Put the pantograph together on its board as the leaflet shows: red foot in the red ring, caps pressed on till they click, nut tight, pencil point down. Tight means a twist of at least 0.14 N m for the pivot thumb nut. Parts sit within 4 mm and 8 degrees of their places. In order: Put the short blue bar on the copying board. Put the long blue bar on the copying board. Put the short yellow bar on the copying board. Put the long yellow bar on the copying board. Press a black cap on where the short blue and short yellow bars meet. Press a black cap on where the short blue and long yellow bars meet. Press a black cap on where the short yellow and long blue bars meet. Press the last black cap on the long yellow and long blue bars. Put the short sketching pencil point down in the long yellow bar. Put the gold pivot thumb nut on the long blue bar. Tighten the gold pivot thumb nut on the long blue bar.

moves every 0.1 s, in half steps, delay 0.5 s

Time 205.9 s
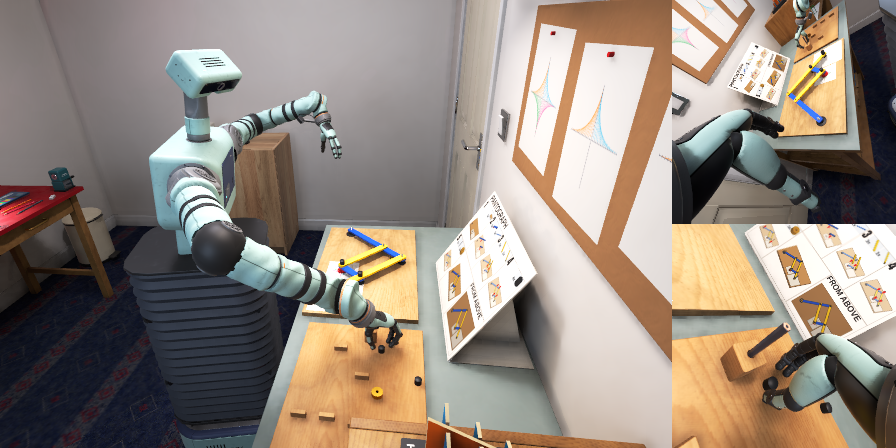C528 R516676423500600500596500528029t512518605i518560606m503560605e442586390 L485616616500600501443500582080t513510603i518411604m503410605e406594652

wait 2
Rt500505500i500496500m500497500
Rt500507500i500494500m500495500
Rt500507500i500494500m500495500
Rt500506500i500494500m500494500
Rt500506500i500494500m500494500
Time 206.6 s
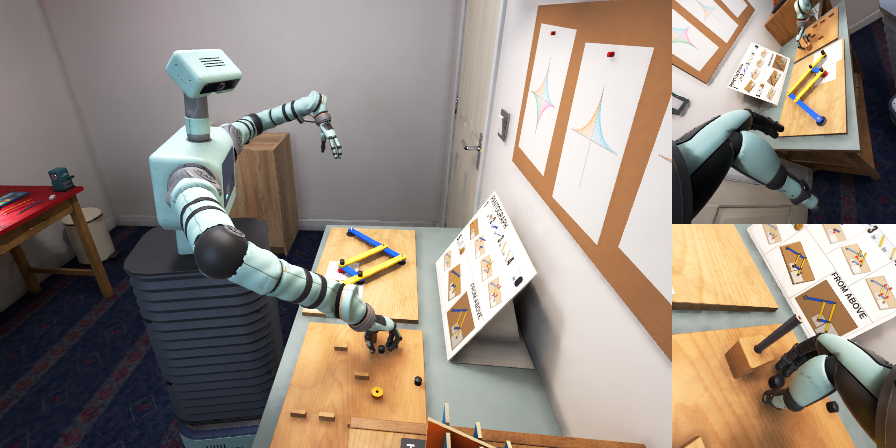C528 R516678423500600500596500528029t512518605i518560606m503560605e442587391 L485616616500600501443500582080t513510603i518411604m503410605e406594652

Rt500506500i500494500m500494500
Rt500503500i500497500m500494500
Rt500505498i499497499m500499499
Rt501510496i499495497m500498498
Rt501513496i499493497m500498498
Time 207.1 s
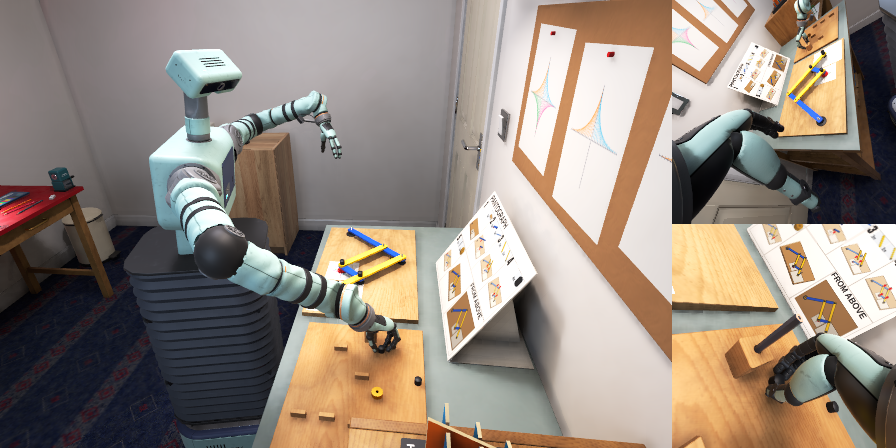C528 R516678423500600500596500528014t513526605i518552606m503553606e442587391 L485616616500600501443500582080t513510603i518411604m503410605e406594652

Rm500497498
Rt501510497m500496498
hold
hold
R499490499
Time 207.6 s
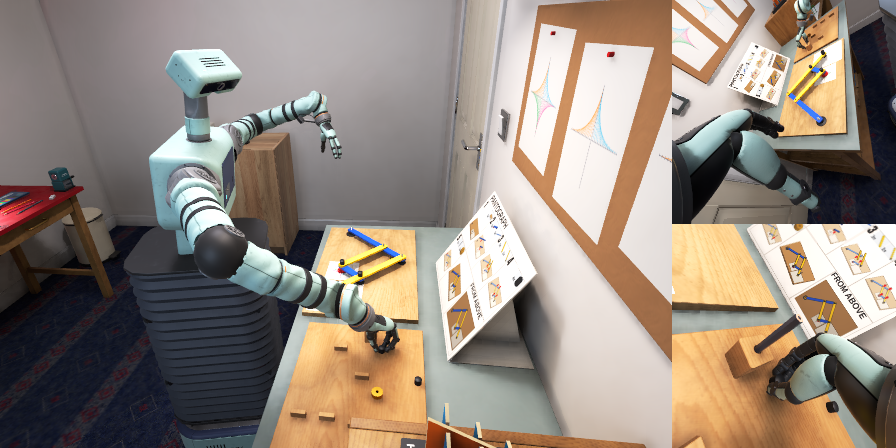C528 R516678423500600500596500528009t513529605i518550605m503551606e442587391 L485616616500600501443500582080t513510603i518411604m503410605e406594652

R499482496
R501470496
R504458499
R504446501
R509432503
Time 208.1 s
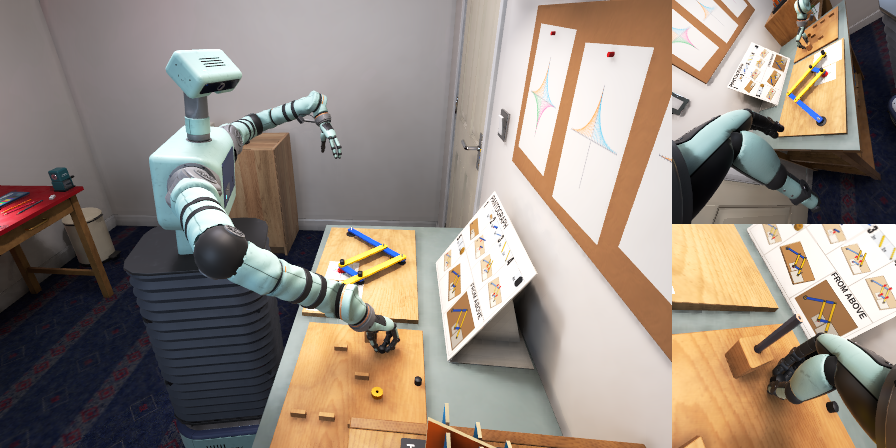C528 R516678423500600500596500528008t513529605i518549605m503551605e442587391 L485616616500600501443500582080t513510603i518411604m503410605e406594652

R517424508
R526424520
R526448531500498500500
R520476545500496500500
R519488566500494500500
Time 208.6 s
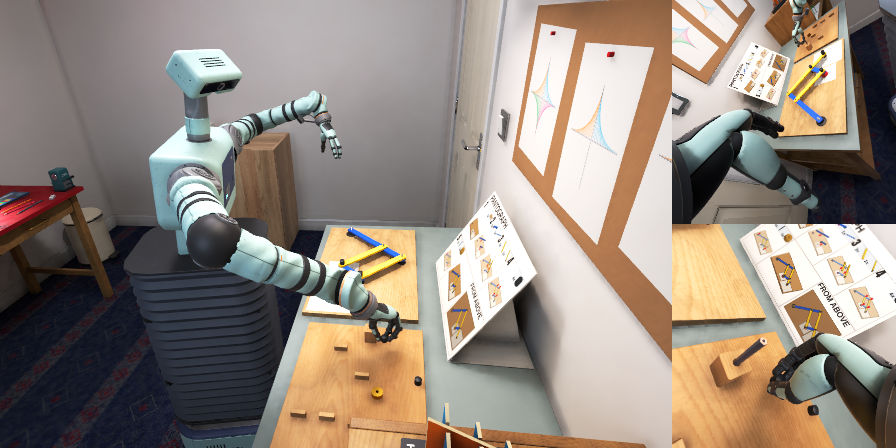C528 R517667422500600500596500528008t513529605i518549605m503551605e441581390 L485616616500600501443499582080t513510603i518411604m503410605e406594652

R516488586500494500500
R512492599500494500500t500510497e550510529
R508496603500494500500
R507498599501496499500
R505502592501496499500
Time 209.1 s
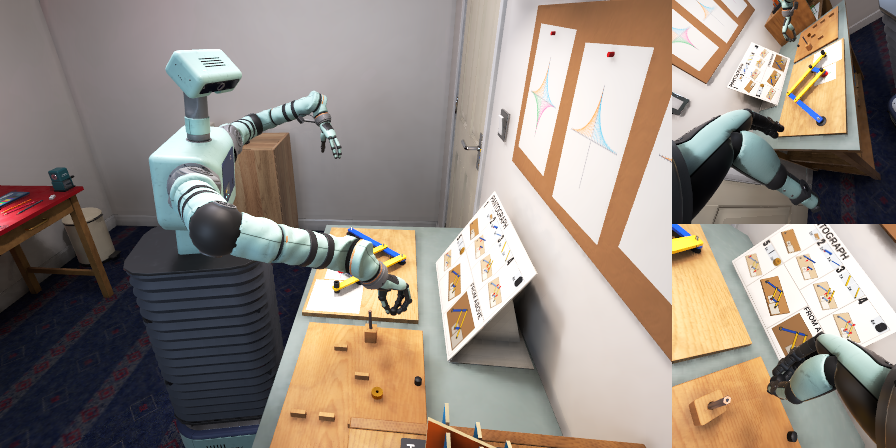C528 R523654431500600500595500530008t513529605i518549605m503551605e442576391 L485616616500600501443499582080t513510603i518411604m503410605e406594652

R505500589500494500500
R501500591500494500500e550514546
R499500595501496499500
R500500598500496497500
R501498599500494500500
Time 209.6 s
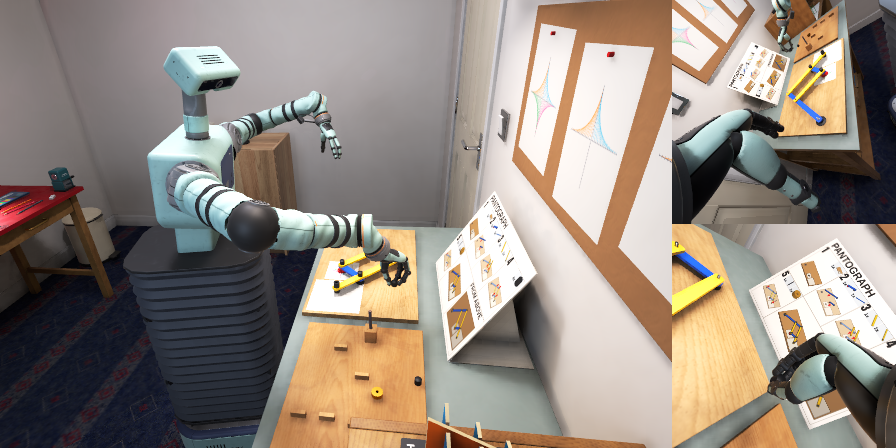C528 R527653458500600500594500535008t512529605i518549605m503551605e456580399 L485616616500600501443499582080t513510603i518411604m503410605e406593652

R501502599500494500500
R500504598501496499500
R495506593501496499500e537514573
R495504588501494499500
R497504583500494500500
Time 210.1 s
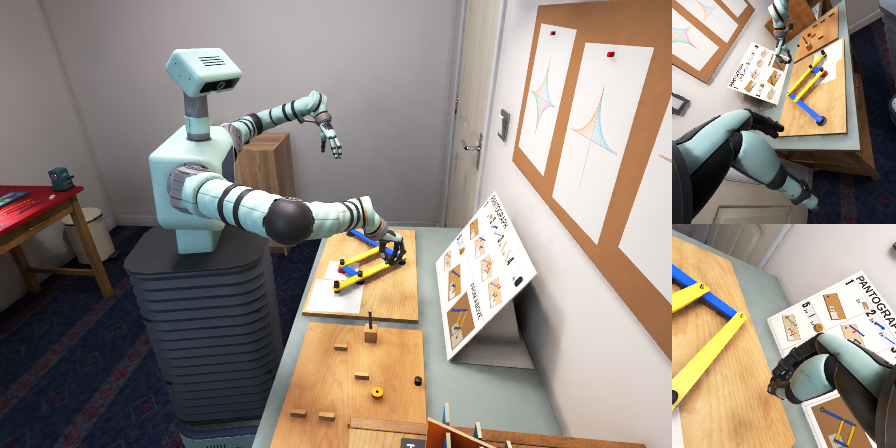C528 R528654485500600500592500540008t512529605i518549605m503551605e469585412 L485616616500600501443499582080t513510603i518411604m503410605e406593652

R498506576500496500500
R498508568501496499500
R499510558501494499500
R500512548
R500518540501496499500
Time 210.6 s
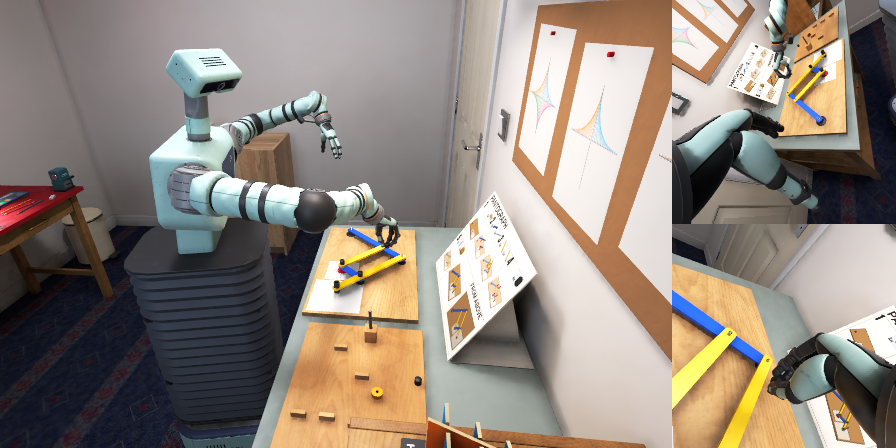C528 R528656511499600500590501544008t512529605i518548605m503551605e480589432 L485616616500600501443500582080t513510603i518411604m503410605e406593652

R499526533
R499532527501498499500
R499532521
R499520510t499510497i500495499
hold
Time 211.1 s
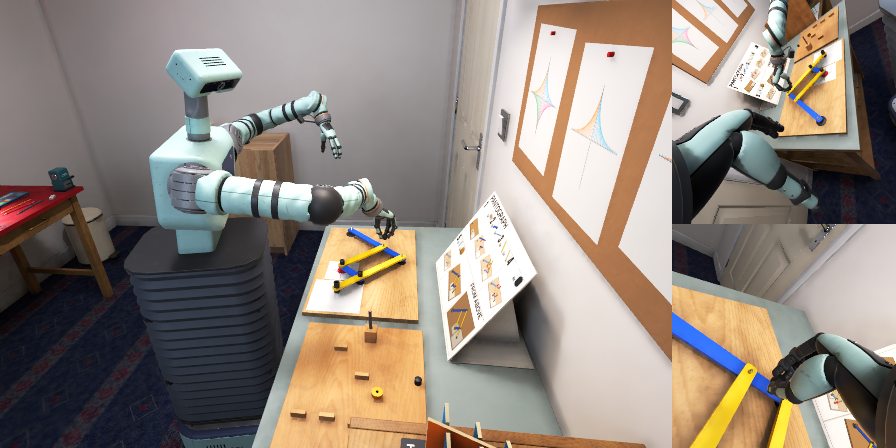C528 R528660528499600500588501548008t512529605i518548605m503551605e484594448 L485616616500600501443500582080t513510603i518411604m503410605e406593652

Rt499507498i500497499m501496499
R497496497
hold
hold
hold
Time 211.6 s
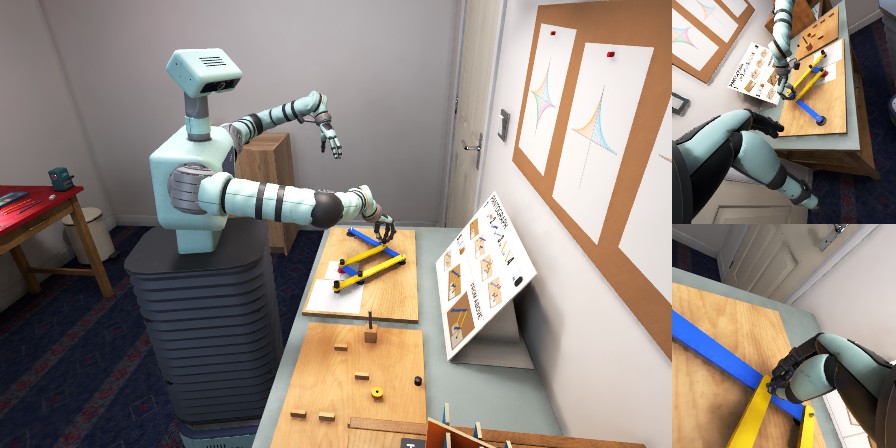C528 R529668535500600500587500549008t512530605i518548605m503551605e483600456 L485616617500600501443500582080t513510603i518411604m503410605e406593652

Rt501508498m500495498
hold
hold
R496498499496500496500
R494498500493500493500m501494498
R494498500493500493500t501508497i499496499
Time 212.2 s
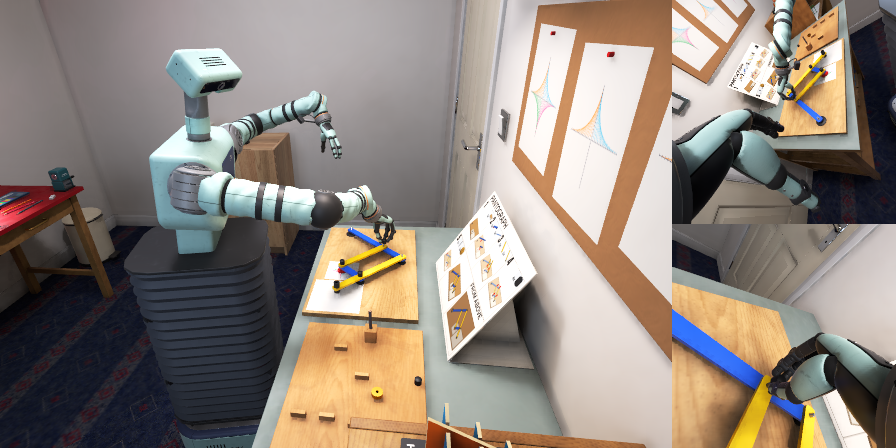C528 R529668534500600500587500549008t511529605i518548605m503552606e483600456 L485616616500600501443500582080t513510603i518411604m503410605e406593652

R494500500493500493500t501509497e500494514
hold
hold
hold
R499496499m500494497
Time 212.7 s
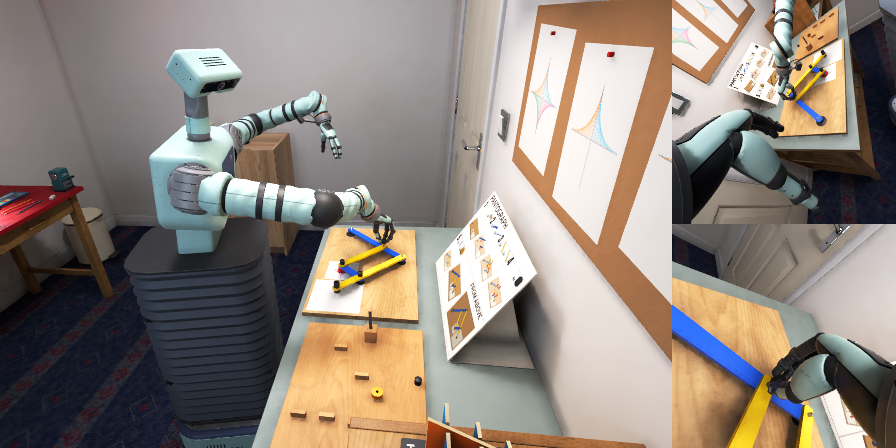C528 R528668535503600497587499549008t512530605i518548605m503552606e483600456 L485616616500600501443500582080t513510603i518411604m503410605e406593652

hold
R499498499
R499500499
R499504499
R499504499
R499504499
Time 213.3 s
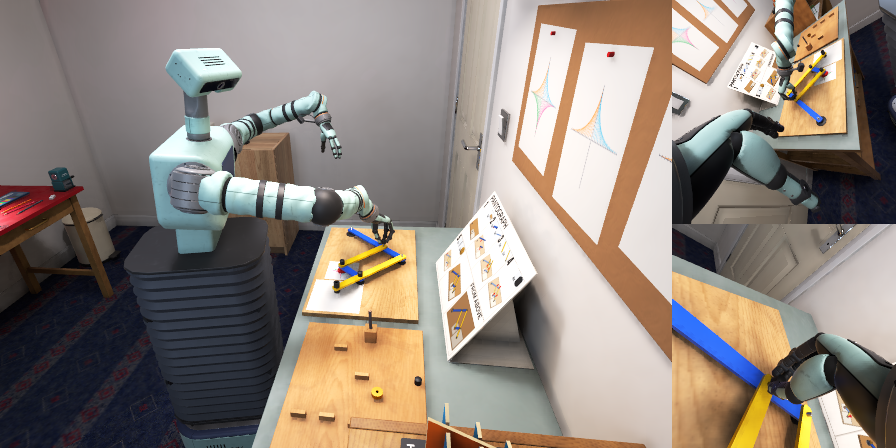C528 R528668535505600494587498549008t512529605i518548605m504552606e483599458 L485616616500600501443500582080t513510603i518411604m503410605e406593652

R499504499
R500502497
R500500497
R500500497
hold
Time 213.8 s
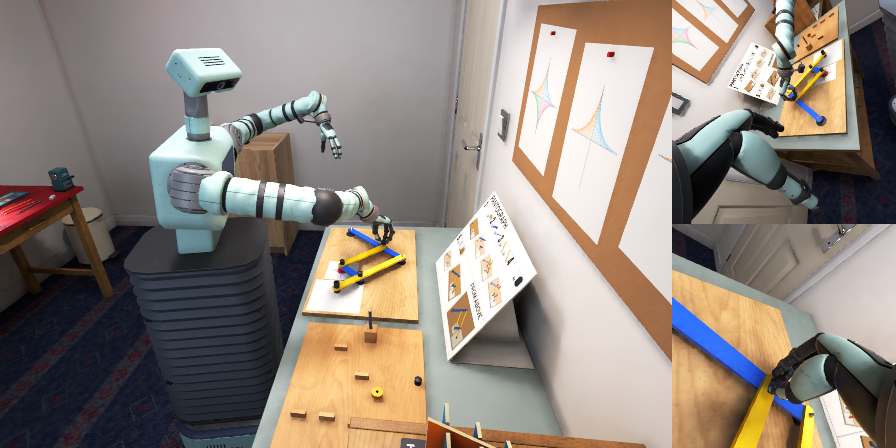C528 R528669535505600494587498549008t512529605i518548605m503551605e483600458 L485616616500600501443500582080t513510603i518411604m503410605e406593652

hold
Rt500507498i500497499m500496499
R499496499t500502500i500499500m500499500
Rt500499500i500501500m500501500
Rt500499500i500502500m500501500
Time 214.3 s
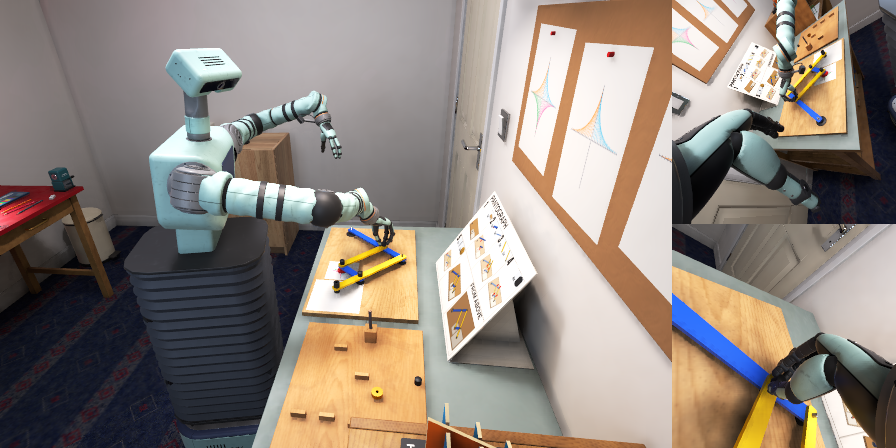C528 R528671535505600494587498549008t512529605i518548605m503551605e483601459 L485616616500600501443500582080t513510603i518411604m503410605e406593652

Rt500499500i500502500m500502500
Rt500498500i500503500m500503500
Rt500494500i500507500m500506500
Rt500493500i500508500
Rm500503500
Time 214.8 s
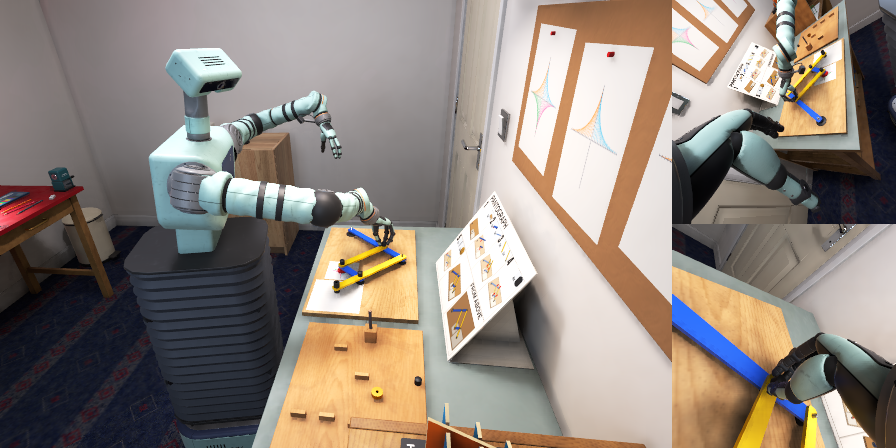C528 R528671535505600494587498549009t512528605i518548606m503552606e483601459 L485616616500600501443500582080t513510603i518411604m503410605e406593652

Rt500498500
hold
hold
hold
hold
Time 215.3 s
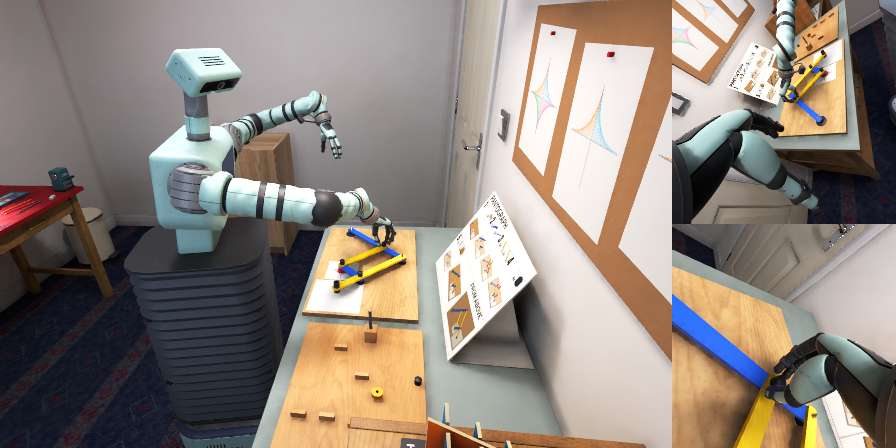C528 R529671535505600494587498549021t512523605i518555606m503557606e483601459 L485616616500600501443500582080t513510603i518411604m503410605e406593652

R500488497503500503500
R501478496506500506500
R501476496507500507500
R501480496507500507500
R499488496506498506500
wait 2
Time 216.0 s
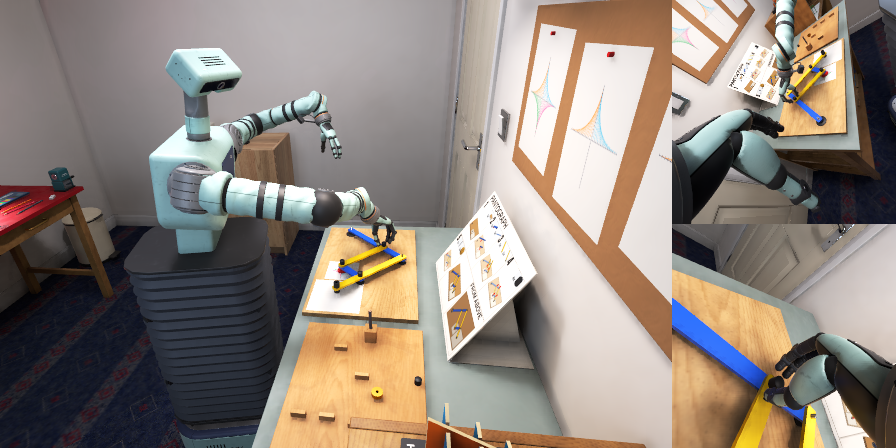C528 R529669535504600495587499549025t512520605i518558606m503558606e483600458 L485616616500600501443500582080t513510603i518411604m503410605e406593652

hold
Rt500508500i500494500m500494500
hold
Rt500507500i500494500m500494500
Rt500507499i500494499m500494499
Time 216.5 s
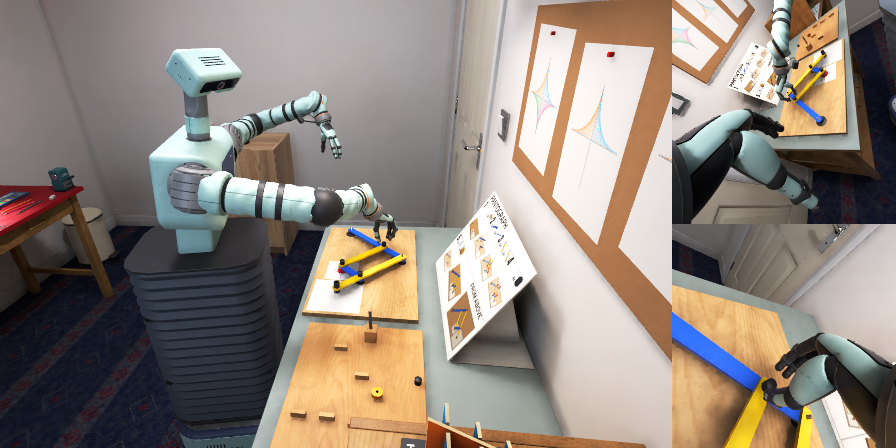C528 R529666535499600500587501550025t512520605i518558606m503558606e483599456 L485616616500600501443500582080t513510603i518411604m503410605e406593652

Rt500507500i500494500m500494500
Rt500506500i500495500m500494500
Rt500505500i500495500m500495500
Ri500494500m500495500
Rt501511496i499493497m501496498
Rt503523490i498485493m501493496
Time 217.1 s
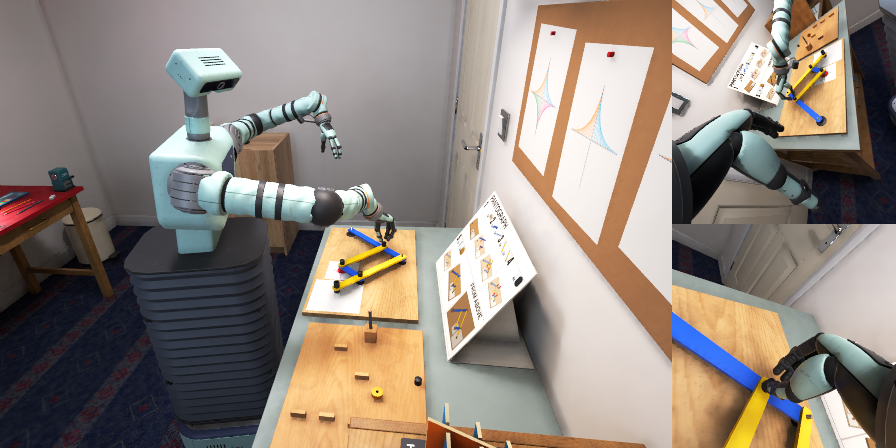C528 R529666535499600500587501550007t512530605i518550605m503550605e483599456 L485616616500600501443500582080t513510603i518411604m503410605e406593652

Rt504530484i498481490m501490495
Rt506534477i496477486m501488493
Rt505528480i495483489
Rt505524483i497484490m501489494
Rt506523483i498485490
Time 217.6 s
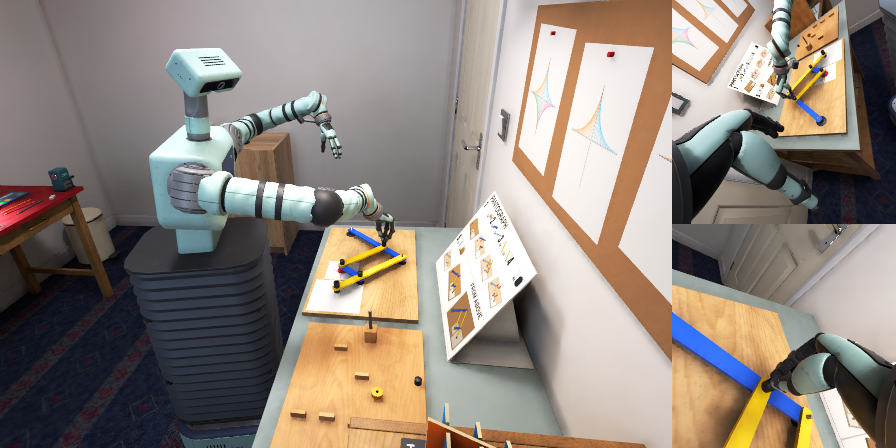C528 R529666535499600500587501550000t512537604i518543605m503543605e483599456 L485616616500600501443500582080t513510603i518411604m503410605e406593652

R496500499
R496504499
R497506497i498485491
R497504497
R497504497
R497506497t506522484
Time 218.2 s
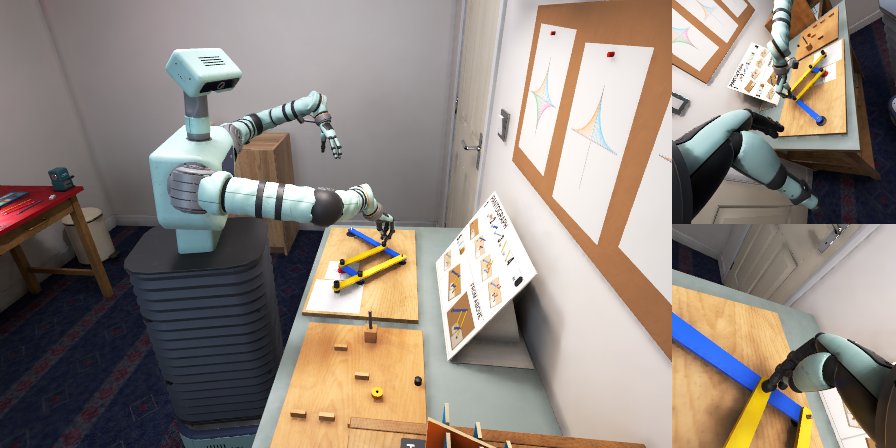C528 R529666535499600500587501550000t511548600i517536602m503540604e483599456 L485616616500600501443500582080t513510603i518411604m503410605e406593652

R497508497
R497510497
hold
Rm501495497
R497508494
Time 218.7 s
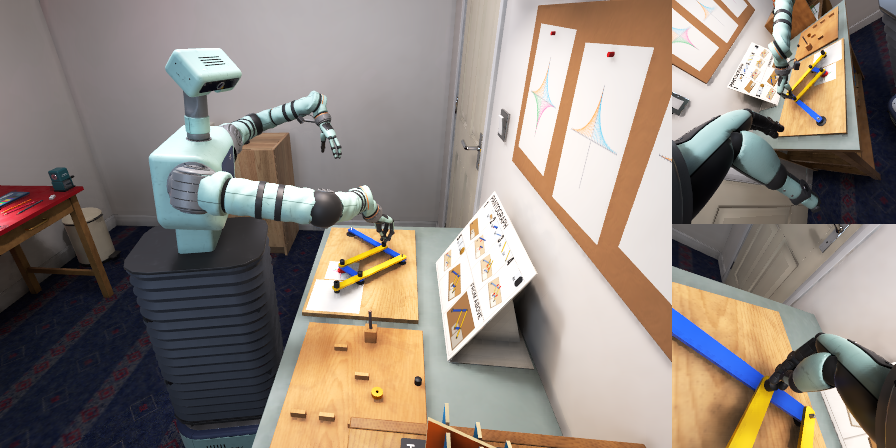C528 R529668534500600500587500550000t511549599i517536602m503539603e483600456 L485616616500600501443500582080t513510603i518411604m503410605e406593652

hold
hold
hold
R497498494t506520486i498488492m501496498
R497490494t504506495i500498498m500503500
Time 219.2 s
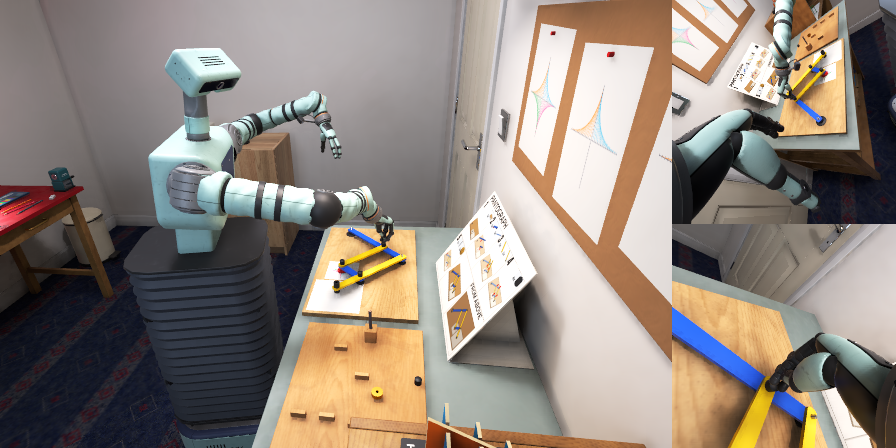C528 R529668535500600500587500550000t511550599i517535601m504536601e483600456 L485616617500600501443500582080t513510603i518411604m503410605e406593652

R497488497t502484504i500513503m499514503
R497488500t502473506i501521504m500521504
Rt501472506i500518503
R497496497t500471508i500519504
R497504497
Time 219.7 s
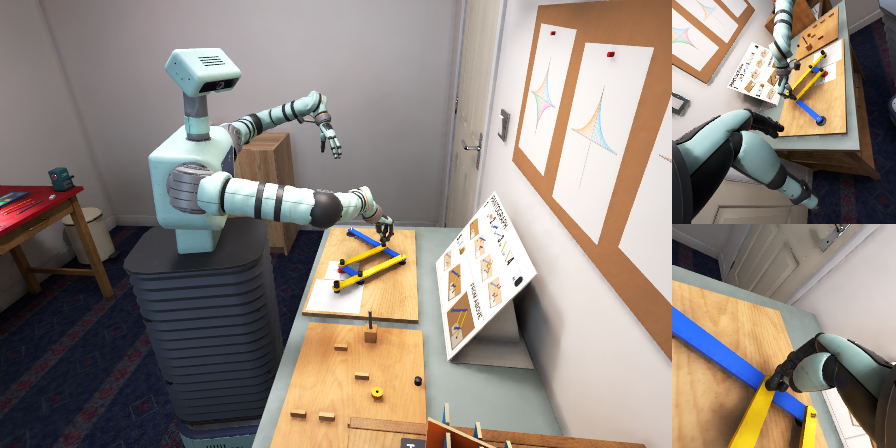C528 R528668534499600500587501550000t511550599i517535601m503536601e483600455 L485616616500600501443500582080t513510603i518411604m503410605e406593652

R499510499
R497512500
R497510500
R499508499
hold
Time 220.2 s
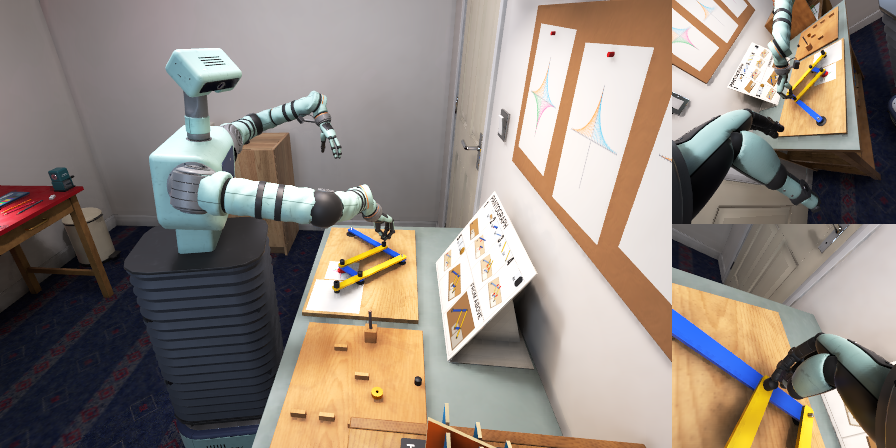C528 R528667534499600500587501550000t512549596i518540600m504540598e483599455 L485616616500600501443500582080t513510603i518411604m503410605e406593652

hold
hold
hold
hold
hold
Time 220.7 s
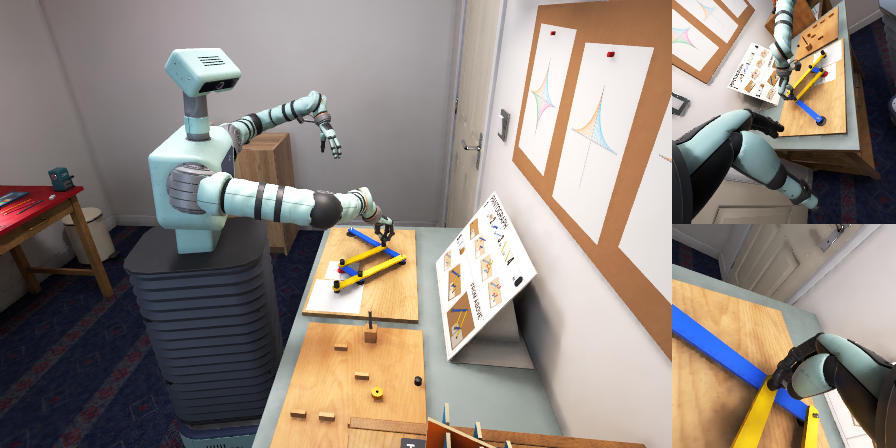C528 R528669535500600500587500550000t512549596i518539599m504540598e483601456 L485616616500600501443500582080t513510603i518411604m503410605e406593652

hold
hold
hold
hold
hold
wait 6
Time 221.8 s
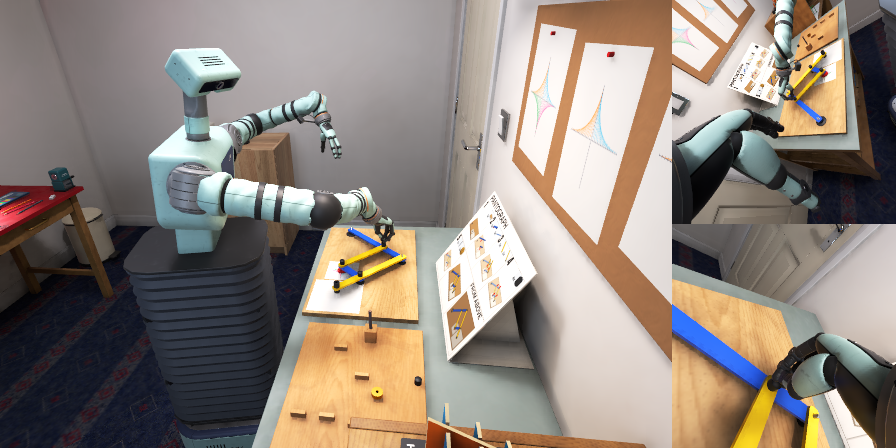C528 R528669535500600500587500550000t512549596i518539599m504540598e483601456 L485616616500600501443500582080t513510603i518411604m503410605e406593652

hold
hold
R497496497
R499488496
R500482497
R500480497
R497486497
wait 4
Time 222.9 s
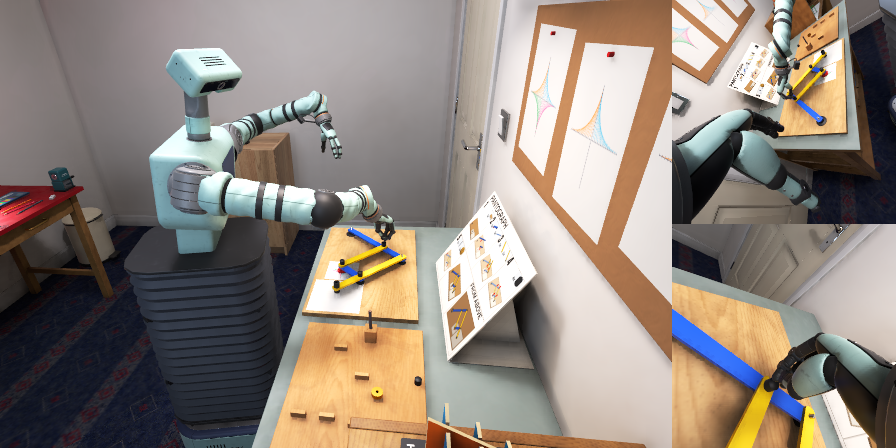C528 R529667534499600500587501550000t512549596i518539599m504540598e483600456 L485616616500600501443500582080t513510603i518411604m503410605e406593652

hold
hold
hold
Rt500476509i501513506m499513507
Rt500471509i501519507m499514507
Rt500469509i501522506m500520507
Rm499520507
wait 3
Ri500517505m501509502
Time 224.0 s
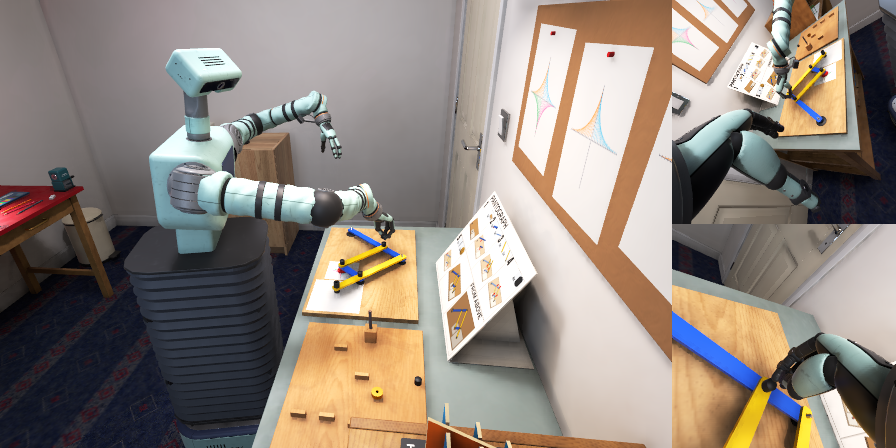C528 R529666534499600500587501550000t512548596i518539599m504540598e483599455 L485616616500600501443500582080t513510603i518411604m503410605e406593652

Rt501492501i499504501
hold
hold
hold
hold
